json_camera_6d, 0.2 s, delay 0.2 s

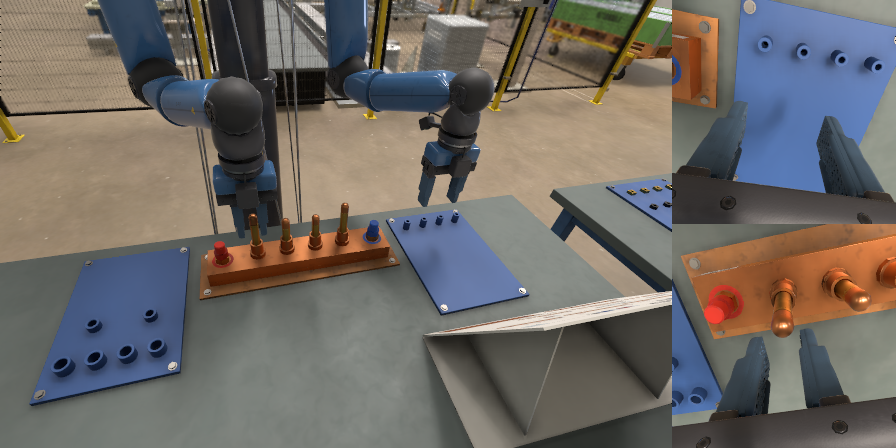R -153 6 608, -6 76 65, 96 -13 23, 28. L 220 -58 721, -5 76 65, 96 -13 23, 60. Base. Camera 539, 5 -76 -65
{"right": {"position": [-0.153, 0.006, 0.608], "rotation": [-0.259, -0.643, 0.721, 0.964, -0.128, 0.233], "gripper": 0.028}, "left": {"position": [0.220, -0.058, 0.721], "rotation": [-0.263, -0.635, 0.726, 0.963, -0.134, 0.232], "gripper": 0.060}, "base": [0.000, 0.000, 0.000]}

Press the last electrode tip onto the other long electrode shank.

{"right": {"position": [-0.205, 0.022, 0.577], "rotation": [-0.260, -0.639, 0.724, 0.964, -0.132, 0.229], "gripper": 0.061}, "left": {"position": [0.220, -0.058, 0.721], "rotation": [-0.263, -0.636, 0.726, 0.963, -0.134, 0.232], "gripper": 0.060}, "base": [0.000, 0.000, 0.000]}
